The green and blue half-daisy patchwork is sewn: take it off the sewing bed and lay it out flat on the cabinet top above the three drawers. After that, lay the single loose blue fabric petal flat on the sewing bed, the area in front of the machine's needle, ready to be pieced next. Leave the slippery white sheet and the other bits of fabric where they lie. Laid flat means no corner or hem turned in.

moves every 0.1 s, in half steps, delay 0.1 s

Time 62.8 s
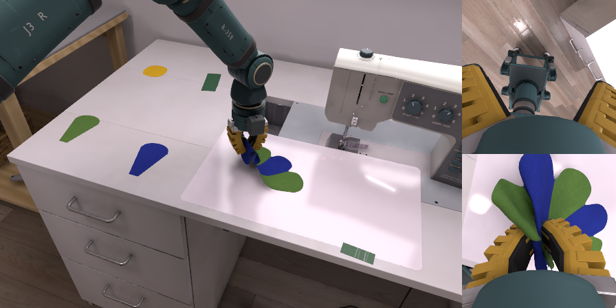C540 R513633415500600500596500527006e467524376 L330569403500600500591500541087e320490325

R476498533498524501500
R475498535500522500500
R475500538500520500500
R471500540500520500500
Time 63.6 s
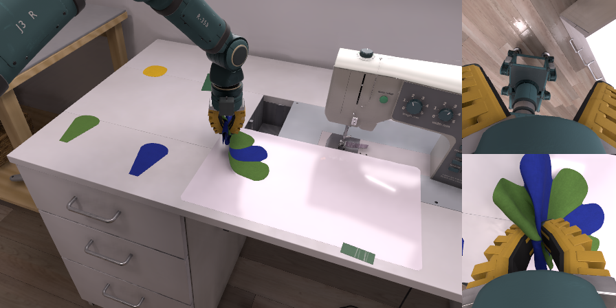C540 R502632431500600500600500495006e457529384 L330569403500600500591500541087e320490325

R471500540500514500500
R471500540500510500500
R469500540500508500500
R469500540
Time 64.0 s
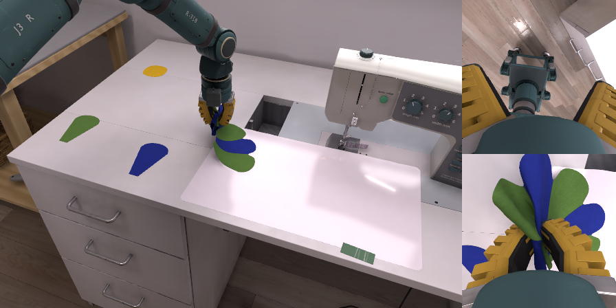C540 R496632439500600500599500487006e454532387 L330569403500600500591500541087e320490325

R467502541
R466502539
R465500537
R465498537
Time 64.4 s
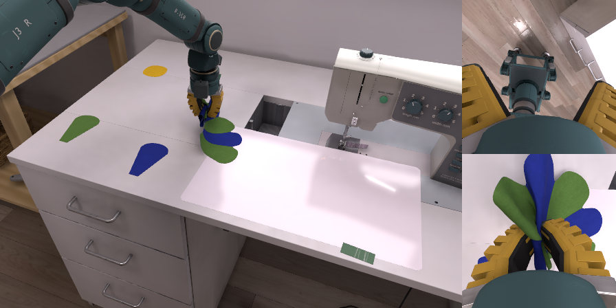C540 R489633447500600500599500486006e449535390 L330569403500600500591500541087e320490325

R462500537
R464502533
R460502534
R460504534
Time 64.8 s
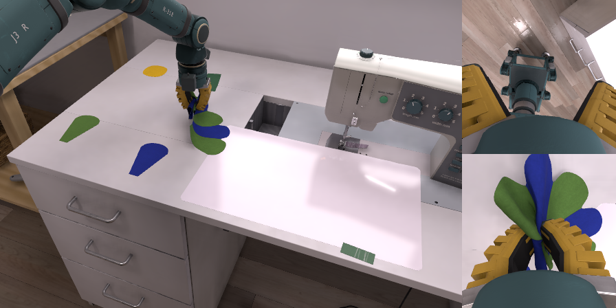C540 R480633456500600500599500486006e444540393 L330569403500600500591500541087e320490325

R460506534
R460508531
R461506528
R462504525
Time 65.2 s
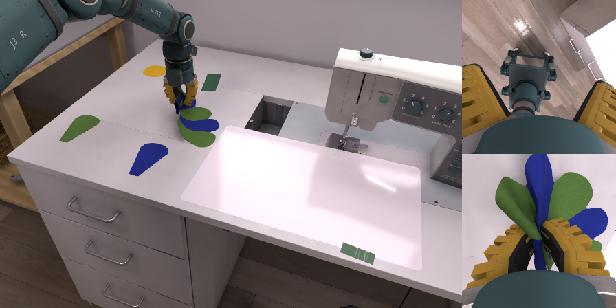C540 R471634463500600500599500486006e440545395 L330569403500600500591500541087e320490325

R460504526
R460506524
R462506518
R463504517
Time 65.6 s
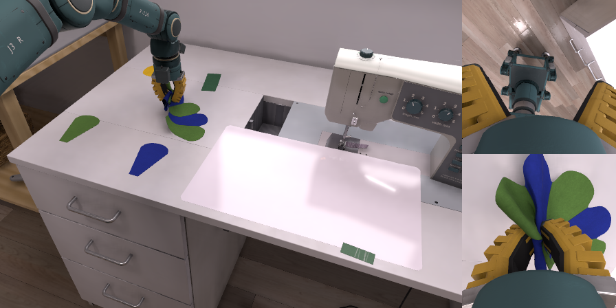C540 R464635467500600500599500486006e437548397 L330569403500600500591500541087e320490325

R463504517
R465504516
R468502514
R472502511
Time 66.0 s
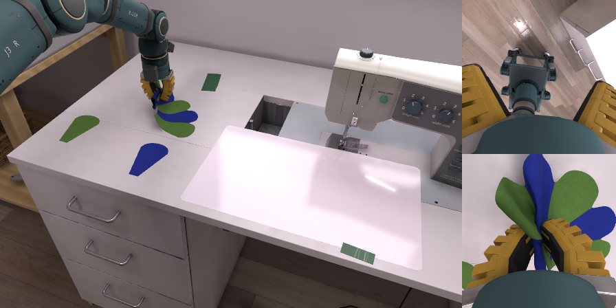C540 R455635471500600500599500486006e432551398 L330569403500600500591500541087e320490325

R473504510
R479502509
R486500507
R491502504
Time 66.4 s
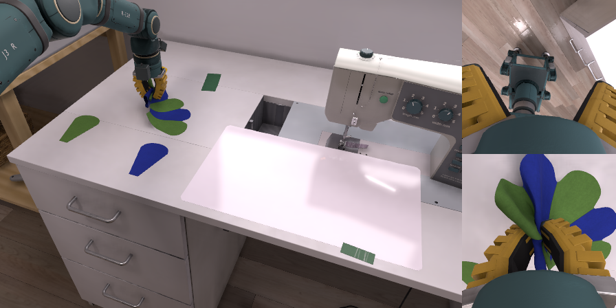C540 R450636473500600500599500486006e430553399 L330569403500600500591500541087e320490325

R494502502
hold
hold
hold
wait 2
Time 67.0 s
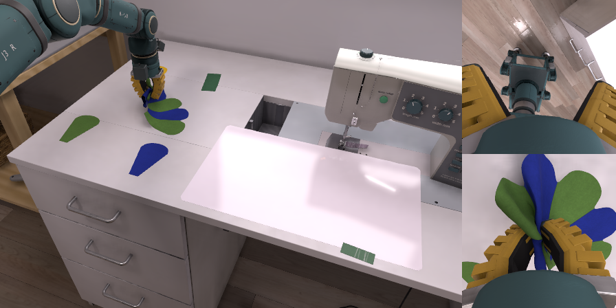C540 R450636473500600500599500486006e429554399 L330569403500600500591500541087e320490325

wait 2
R500502500
R503504501
R503506501
R504508499
R504510499
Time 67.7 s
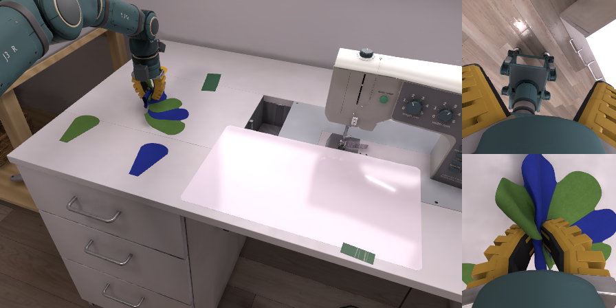C540 R450637473500600500599500486006e430555399 L330569403500600500591500541087e320490325

R506512498
R506512498
R509514499
R512512500
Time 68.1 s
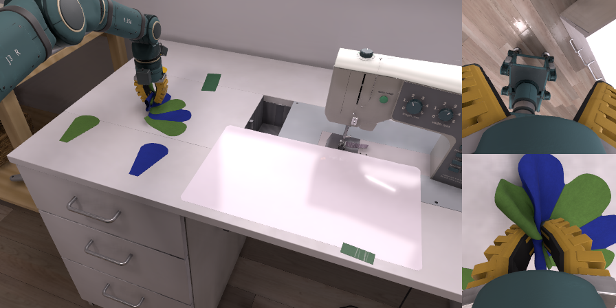C540 R452640473500600500599500486006e431557399 L330569403500600500591500541087e320490325

R515512497
R512512497
R509510499
R507506500
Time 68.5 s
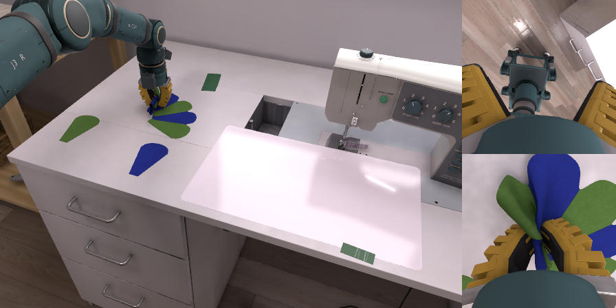C540 R454643473500600500599500486006e433560399 L330569403500600500591500541087e320490325

R507504500
hold
R500502500
hold
hold
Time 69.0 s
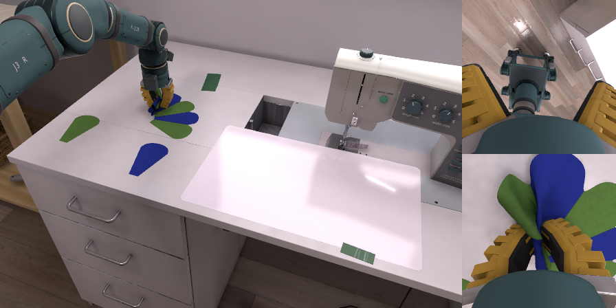C540 R455643473500600500599500486006e433560399 L330569403500600500591500541087e320490325

R502504499
R502506499500500500508
R500506500
R497502502500500500516
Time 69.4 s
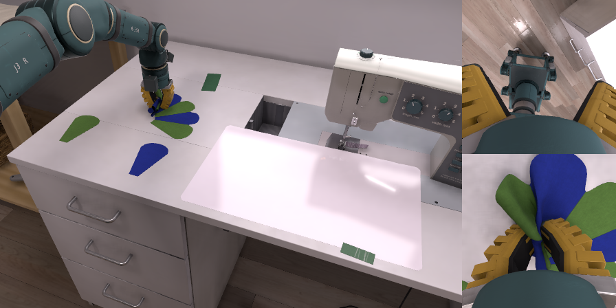C540 R455644473500600500599500486006e433561399 L330569403500600500591500541087e320490325

R496500501
R494498499500500500524
R493498500
R491500501500500500506
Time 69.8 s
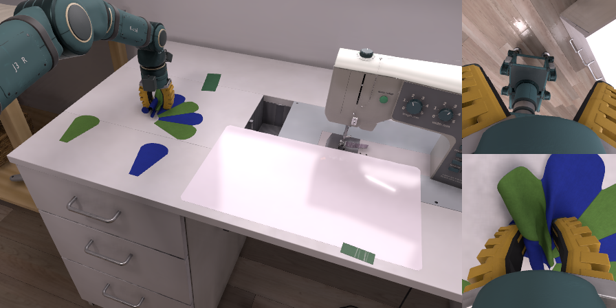C540 R454644473500600500599500486031e433561399 L330569403500600500591500541087e320490325

R489500502
R489500502500500500507
R488502500
R488502500500500500506e484496498
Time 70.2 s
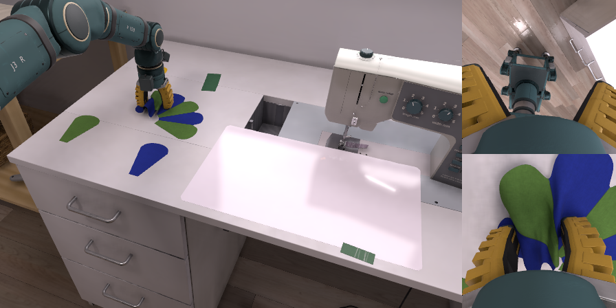C540 R452644473500600500599500486047e431560399 L330569403500600500591500541087e320490325

R488502500
R489504502500500500507
R489504502
R489502502500500500506
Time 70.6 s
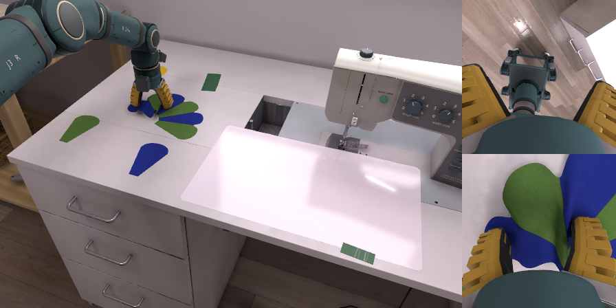C540 R450645473500600500599500486063e429560399 L330569403500600500591500541087e320490325

R488504500
R488504500500500500506
R487502502
R489502502
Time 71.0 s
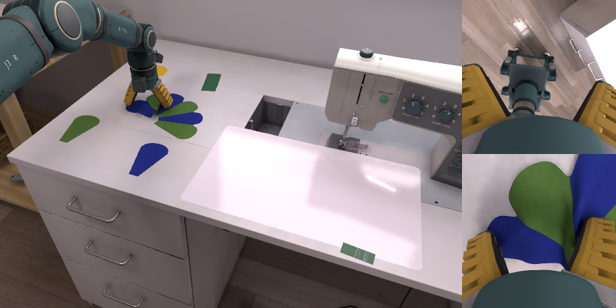C540 R447645474500600500599500486077e428561399 L330569403500600500591500541087e320490325

R489504502
R491504501
R494498502
R498492501500500500497
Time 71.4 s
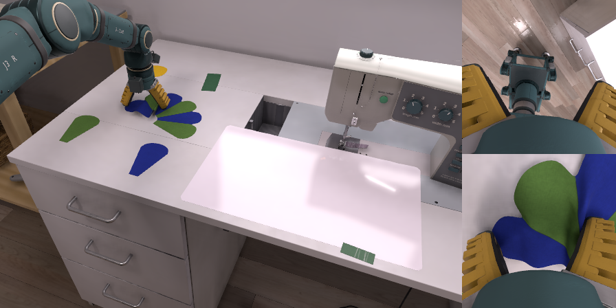C540 R445646474500600500599500486077e427561399 L330569403500600500591500541087e320490325

R500480500500500500496
R500470500
R500464500
R500462500
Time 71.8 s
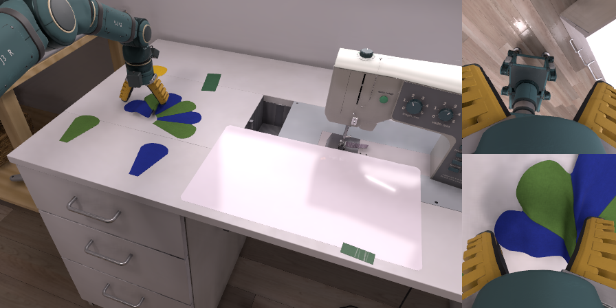C540 R445640474500600500599500486074e426556399 L330569403500600500591500541087e320490325

R502462499
R502464499
R500468500
R499472503
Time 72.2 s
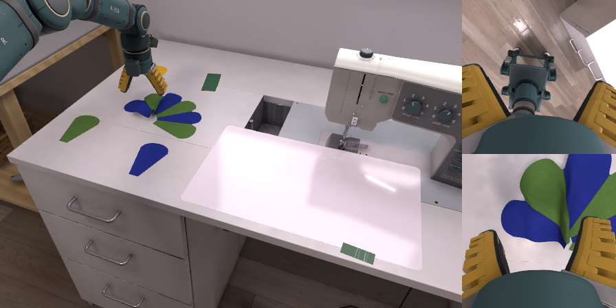C540 R445632474500600500599500486074e426550399 L330569403500600500591500541087e320490325

R498478501500500500503
R499486498
R500492500
hold
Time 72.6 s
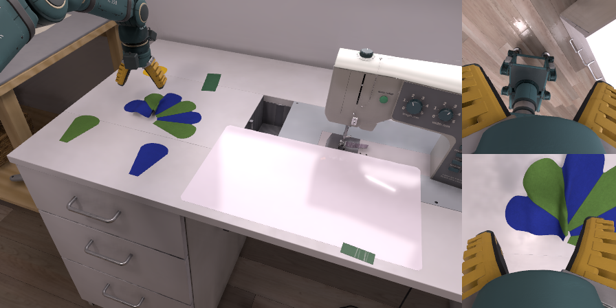C540 R445629474500600500599500486077e426547398 L330569403500600500591500541087e320490325

hold
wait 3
R505504497500504500480
R512506492500508500500
R517510489500512500500
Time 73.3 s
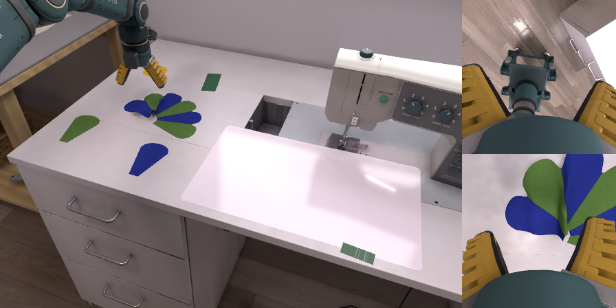C540 R446629474500600500599500484077e426547398 L330569403500600500591500541087e320490325

R518512488500516500500
R520516487500520500500
R520520487500522500500
R516526487500524500500
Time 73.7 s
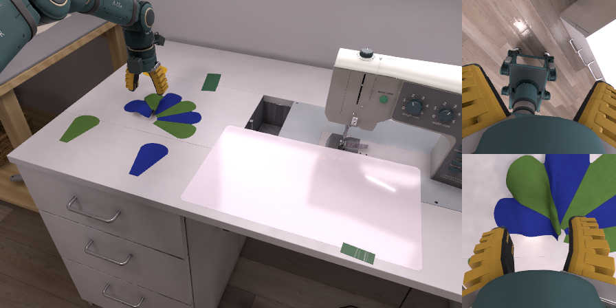C540 R450632471500600500596500472059e427547398 L330569403500600500591500541087e320490325

R509528492500524500500
R506526494500522500500
R507526496500520500500
R505522497500512500500
